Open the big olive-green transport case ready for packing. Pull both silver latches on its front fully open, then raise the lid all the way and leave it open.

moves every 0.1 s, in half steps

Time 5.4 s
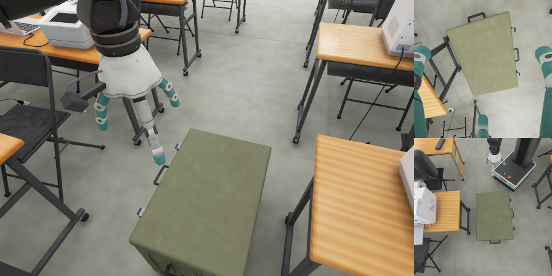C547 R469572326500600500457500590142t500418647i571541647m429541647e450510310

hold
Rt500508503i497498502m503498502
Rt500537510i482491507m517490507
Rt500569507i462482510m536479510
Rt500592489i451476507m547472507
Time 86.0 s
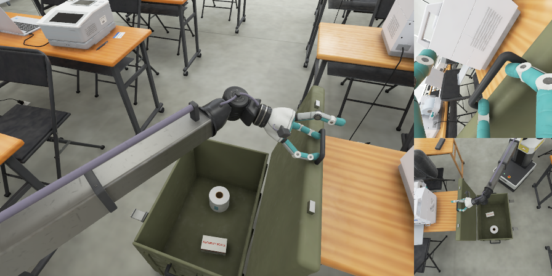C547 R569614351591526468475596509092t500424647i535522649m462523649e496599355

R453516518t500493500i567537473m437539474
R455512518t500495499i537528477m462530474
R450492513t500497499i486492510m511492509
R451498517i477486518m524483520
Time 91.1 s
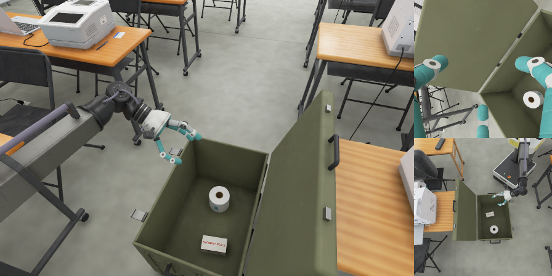C547 R479635366577558473446582520097t500441647i548528647m452527647e419599361

R440528491505500517500t500504500i496497500m505498500
R440528491506500517500t500504500i496497500m505498500
R442526490506500517500t500504500i496498500m505498500
R444526490506500517500t500504500i495498500m504497500
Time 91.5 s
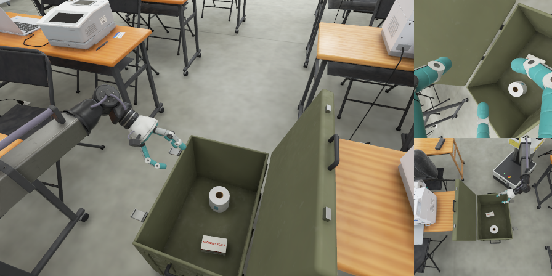C547 R466640364570567475437574523086t500446646i544525647m458525647e412599357

R444526492505500517500t500504500i495498500m504497500
R444524492505500517500t500505500i496498500m504497500
R444524490506500517500t500505500i496497500m504498500
R443522488506500517500t500505500i496497500m504498500
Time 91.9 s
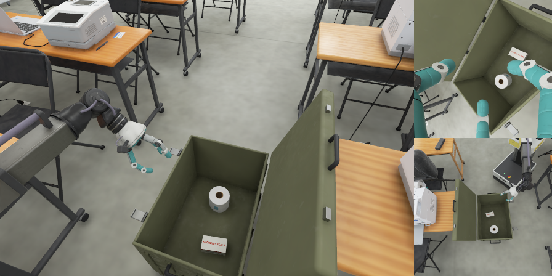C547 R455646362562576478429566525076t500451646i539523647m462522647e405599354

R445522487506500515500t500505500i496497500m504498500
R446520489504500515500t500505500i496498500m504498500
R448520489504500515500t500505500i495498500m504498500
R448518491506500515500t500505500i495498500m504498500
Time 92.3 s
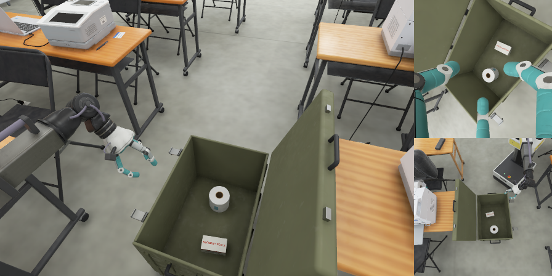C547 R443650360553582481422557527065t500457647i534520647m466520647e400599349

R452516492506502515500t500505500i495497500m504497500
R455514493505502513500t500505500i496497500m504497500
R459514494504500514500t500505500i496497500m504497500
R459512492504500514500t500505500i496497500m505498500
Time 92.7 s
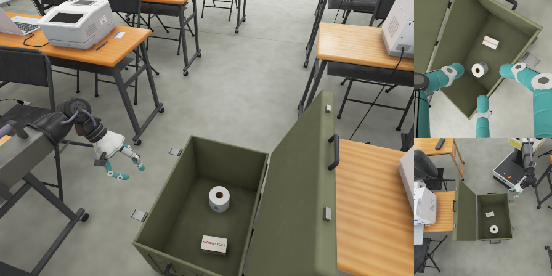C547 R433653359545588484418548530053t500463647i529517647m471516647e395599346

R461512494503500512500t500505500i495498500m505498500
R463510493504500509500t500505500i495498500m505498500
R467508494504500509500t500505500i495498500m504497500
R472508495503500510500t500505500i496497500m504497500
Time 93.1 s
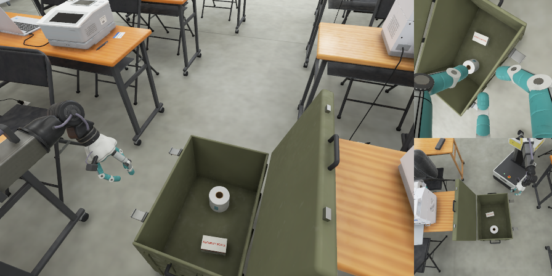C547 R425655358539591486414541531041t500469646i524514647m476514647e392599343

R476506496502500508500t500505500i496497500m504497500
R478506495502500508500t500505500i496497500m505498500
R480504495502500506500t500505500i495497500m505498500
R484504496501500504500t500505500i495497500m505498500
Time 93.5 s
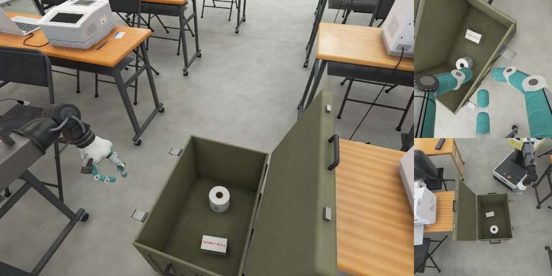C547 R420657357534593488412536532030t500476646i519511647m481511647e390599341

R487502497501500504500t500505500i495497500m504497500
R491502498t500505500i495497500m504497500
Rt500505500i495497500m504497500
R498500501t500505500i495497500m505497500
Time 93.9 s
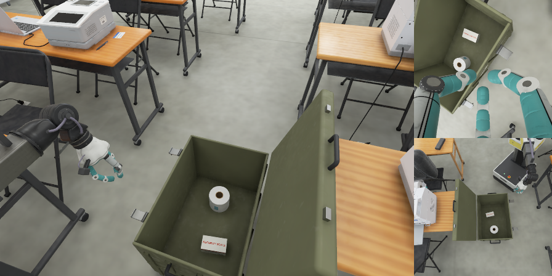C547 R418657356532594488412535532018t500482646i514508647m486508647e389599341

Rt500505500i495497500m505497500
Rt500505500i495497500m505497500
Rt500505500i495497500m505497500
Rt500505500i495497499m505497499
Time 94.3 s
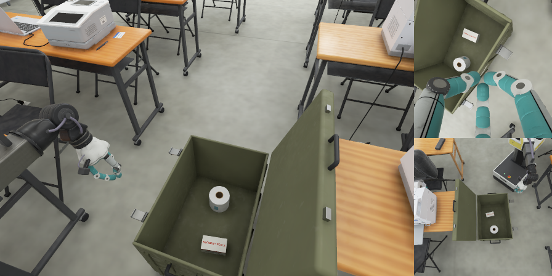C547 R418657357532594488412535532005t500488647i508505647m491505647e389599341

Rt500505500i495497499m505497499
R499502498t500505500
R499508498t500505500m504498500
R500516500t500503498i495497497m505498497e499516498
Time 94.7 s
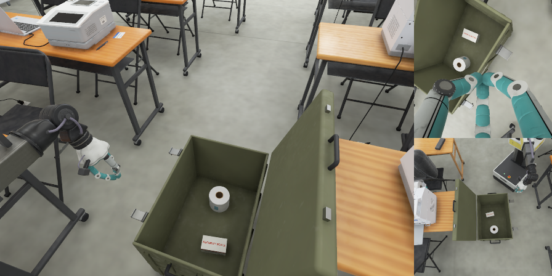C547 R418658356532594488412535532000t500492648i506503648m493504648e389600341

R500526500t500505497i493496496m507496496e500526500
R500534500m507496496e499534498
R500542500e501540498
R500550500t500505498e503544497
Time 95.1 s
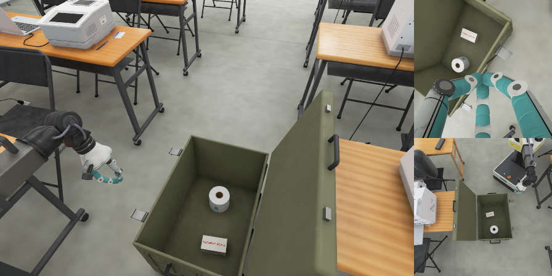C547 R418664356532594488412534532000t500492647i506503647m494503647e389606341

R500558500e505546497
R500558500e505546497
R500558500e503546497
R500558500e501546498
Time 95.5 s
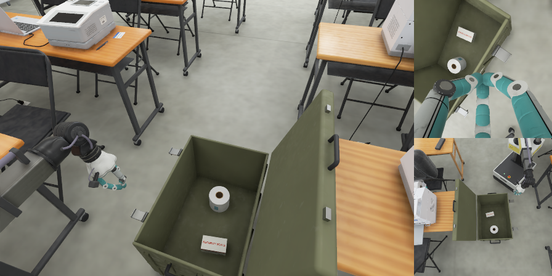C547 R418674356531594489411533532000t500492647i506503647m494503647e389616340

R500556500e501546498
R500558500e501546498
R500558500e501546498
R500558500e501546498
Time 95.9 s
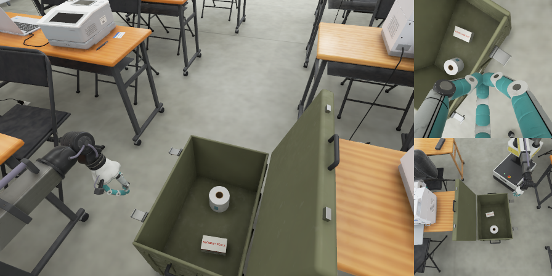C547 R418684356531594489411533532000t500492647i506503647m494503647e390626340

R500558500e501546498
R500558500m506496497e501546498
R500558500e501546498
R500558500i494496497e501546498
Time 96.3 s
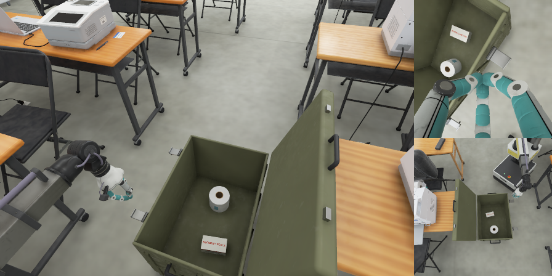C547 R418693356531594489411533532000t500492647i506503647m494503648e390636340

R500558500e501546498
R500558500e501546498
R500558500e501546498
R500556500e499546498
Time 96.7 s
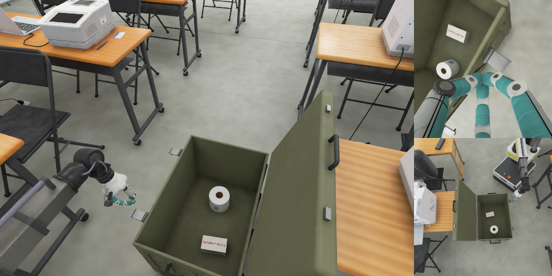C547 R418704356531594489411533532000t500492647i506503648m494503648e390646341

R500558500e499546498
R500558500e501546498
R500556500m505497496e501546498
R500558500e501546498
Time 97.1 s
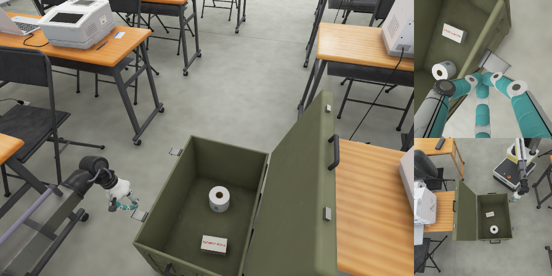C547 R418714356531594489411533532000t500492647i506503648m494503648e390656341

R500558500t500504497e501546498
R500556500t500504498i495497496e501546498
R500554500e499546498
R500550500t500504498e498546499
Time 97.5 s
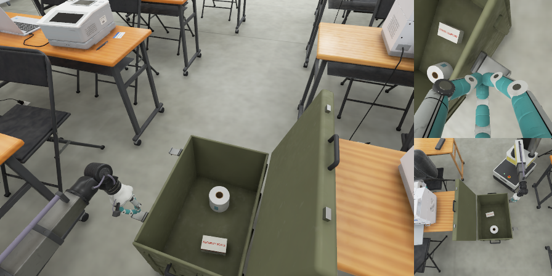C547 R418724356531594488411533532000t500492647i506503647m493503647e389666341

R500540500e496542499
R500528500e498530499
R500516500e499516498
hold
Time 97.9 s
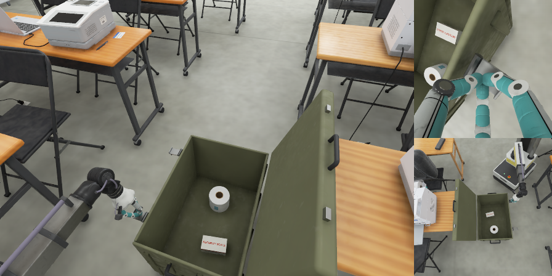C547 R418730356532594488412535532000t500492647i506503647m493503647e389673341

hold
hold
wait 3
R500502500
R500504500
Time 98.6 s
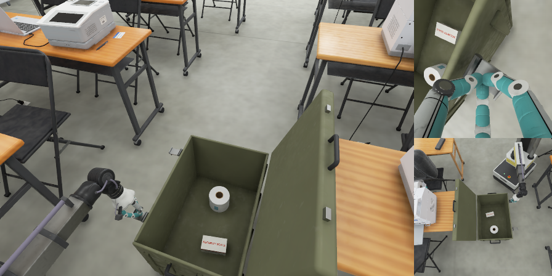C547 R418731356532594488412535532000t500492647i506503647m493503647e389673341

R500506500
R500508500
R500510500
R500510500
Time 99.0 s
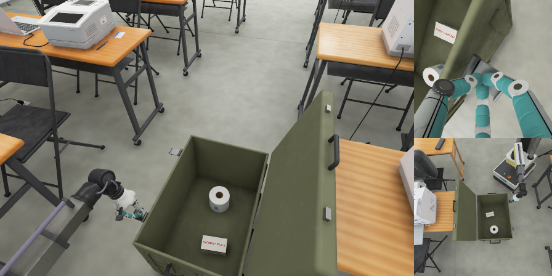C547 R418733356532594488412535532000t500492647i506503647m493503647e389675341

R500510500
R500508500
R502498499t500504498m504498498e502498499
Ri496499499
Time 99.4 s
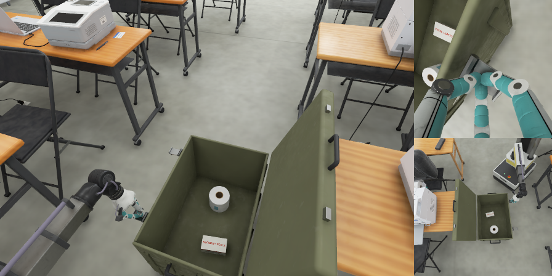C547 R418733357532594488412535532000t500491647i506502646m493502646e388676341

hold
R500500500
hold
R500498500t500504498
R500490500e500490500
R500480500e500480500
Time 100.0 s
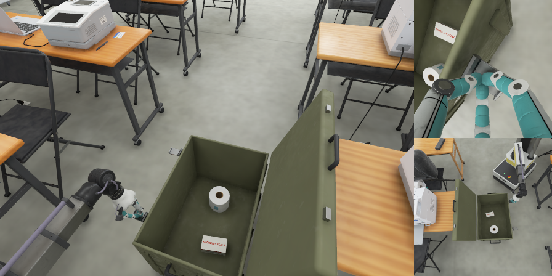C547 R418732356532594488412535532000t500491647i506502647m493502646e389675341

R500468500e500468500
R500456500e498460501
R500446500e496454501
R500438500e494452502
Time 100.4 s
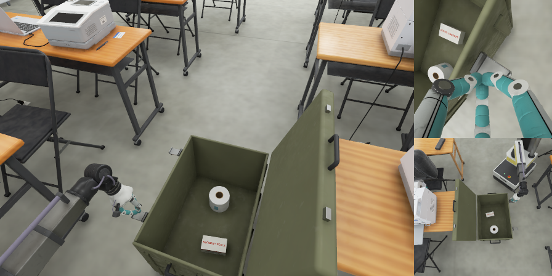C547 R418723357533594488412535532000t500491647i506502647m493502646e389667341

R500438500e494454502
R500442500e498454501
R500442500e500454500
R500442500e500454500
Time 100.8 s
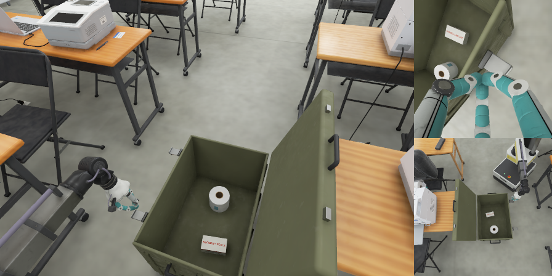C547 R418713357534593487412536532000t500491647i506502647m493502646e388657341

R500444500m505497498e500454500
R500444500e500454500
R500442500e498454501
R500444500i495498497e500454500
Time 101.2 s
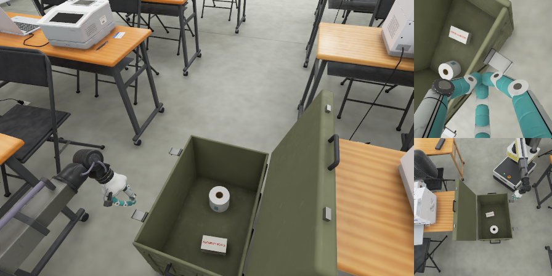C547 R418703357534593487412536532000t500491647i507502647m493502647e388647341

R500442500e500454500
R500444500e500454500
R500442500e500454500
R500442500e500454500
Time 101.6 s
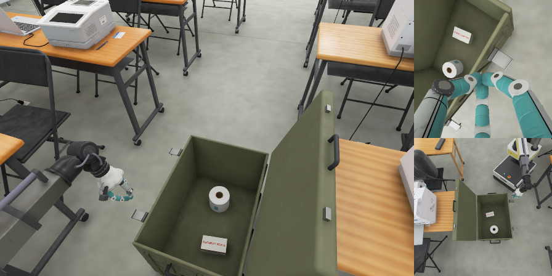C547 R418693357534593487412536532000t500491647i506502646m493502647e388637341

R500442500e500454500
R500448500e502454499
R500458500e505454497
R502472499e505470497
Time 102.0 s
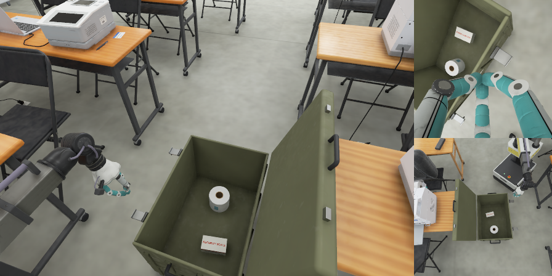C547 R418685357533594488412535532000t500491647i506502646m493502647e389627341

R502488499e502486499
R500498500
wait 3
R498500499t500499500i500501500m500500499
R493500498t500472507i524514508m476514507
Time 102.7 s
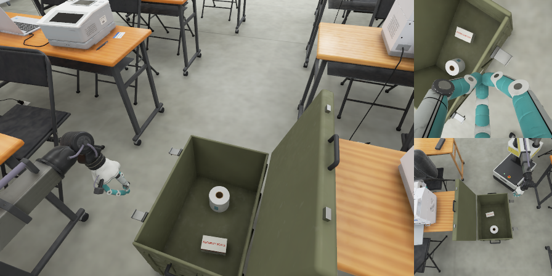C547 R418683357532594488412535532000t500491647i507503647m493502647e389626341

R489500497t500442505i554531505m448530505
R484500496t500438501i561535500m439535500
R480498495t500452494i547528493m453528494
R476498494t500474493m475515492
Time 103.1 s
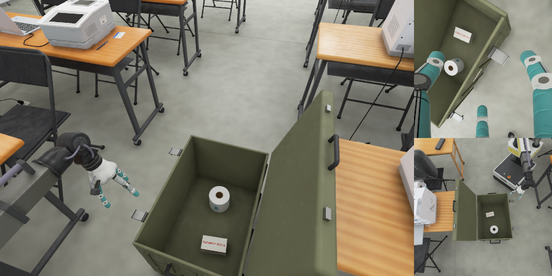C547 R415683356532594488412535532129t500428651i563536651m437535651e386625340

R471500491i509506495m491506495
R466502488
R460500488t500499499i500500499
R458500490t500501500m500501500
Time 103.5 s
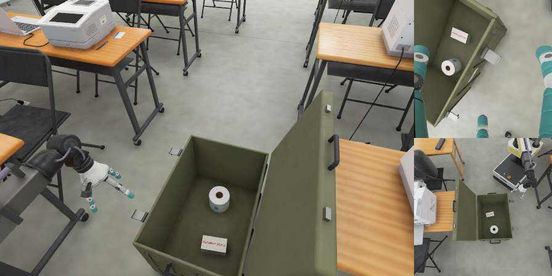C547 R408683354532594488412535532142t500416647i572541647m428541646e380626338

R456500489t500502500i499500500
R455502487
R453500487
R455500487
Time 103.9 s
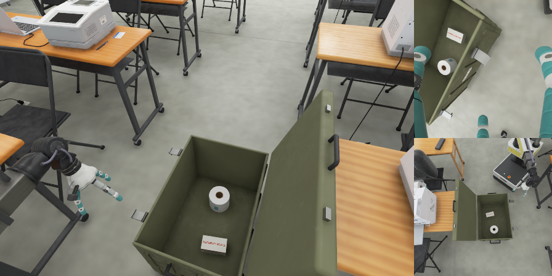C547 R399683351533594488412535532142t500418647i571541647m428541647e372626335

R457500486
R459500486
R460500490
R461500492
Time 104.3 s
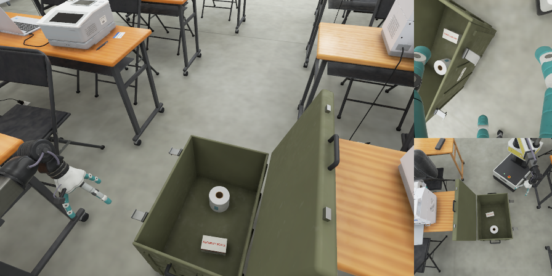C547 R390683349533594488412535532142t500418647i571541647m428541647e365626332

R465500493
R469500492
R475500492
R480500493
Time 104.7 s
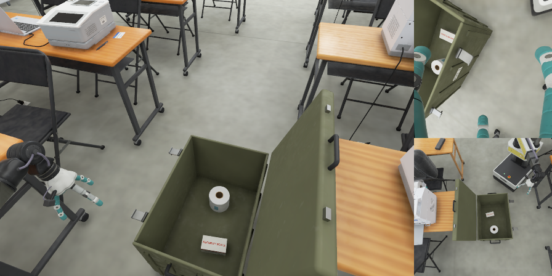C547 R384683347533594488412535532142t500418647i571541647m428541647e359626330

R486500495
R493500498
R498500499
hold
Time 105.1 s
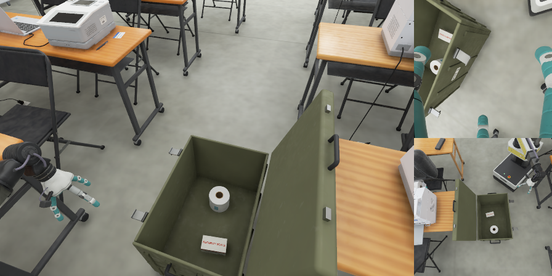C547 R382683347532594488412535532142t500418647i571541647m428541647e358626329

hold
hold
hold
hold
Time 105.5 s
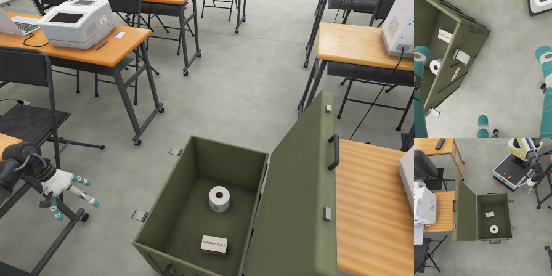C547 R382683346532594488412535532142t500418647i571541647m428541647e358626329

hold
hold
hold
hold
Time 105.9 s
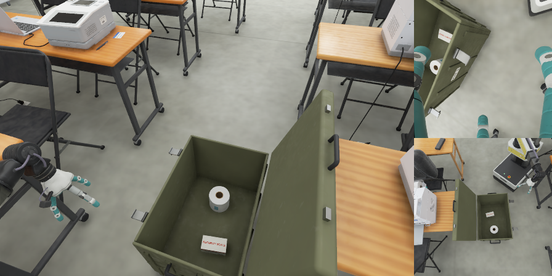C547 R382683346532594488412535532142t500418647i571541647m428541647e358626329

done
